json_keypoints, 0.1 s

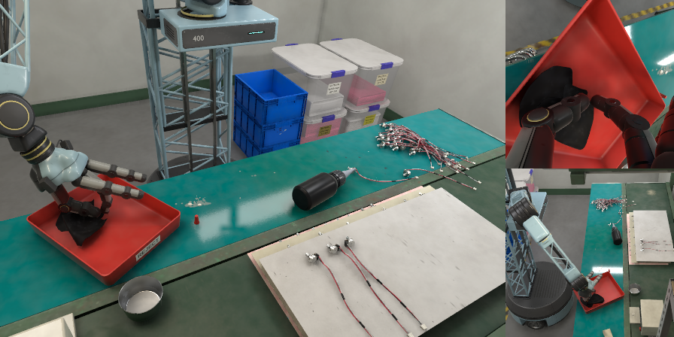R 532 -457 32, 15 41 -90, 30 85 44, 1, tips 0 -12 175, 30 124 158, 0 12 178, -30 123 158. Camera 1224 -439 633, -69 40 -61, 46 88 6
{"arm": {"points": [513.8, -505.8, 139.6, 529.0, -465.8, 27.1, 535.4, -447.9, 36.2], "thumb": [0.0, -12.5, 174.9], "index": [30.3, 123.6, 158.1], "middle": [0.0, 11.9, 178.2], "ring": [-30.3, 123.5, 158.1]}}

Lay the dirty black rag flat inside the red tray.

{"arm": {"points": [515.4, -492.6, 138.2, 531.9, -453.9, 25.2, 540.5, -434.1, 35.8], "thumb": [0.0, -15.5, 176.8], "index": [30.3, 124.7, 157.0], "middle": [0.0, 12.2, 178.4], "ring": [-30.3, 124.7, 157.0]}}
